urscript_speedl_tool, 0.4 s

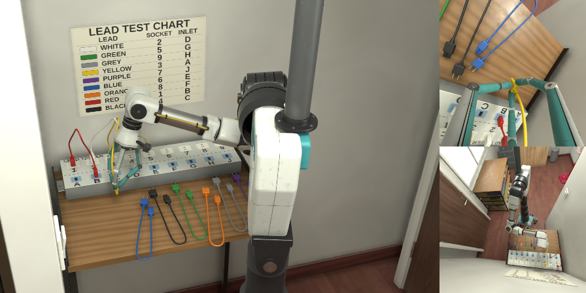R -286 1193 1554, -25 95 -20, -91 -30 -29, 12, tips 0 -8 196, 14 5 198, -13 5 198. Base. Camera 2116, 2 56 83, 100 -3 0

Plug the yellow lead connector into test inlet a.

speedl(in_tool([-0.084, 0.197, 0.031, -0.15, -0.20, -0.02]), a=5)
rq_move(255)
set_thumb([0.000, 0.006, -0.002])
set_index([0.000, -0.007, 0.000])
set_middle([0.000, -0.003, 0.000])
set_base([0.000, 0.000, 0.000])
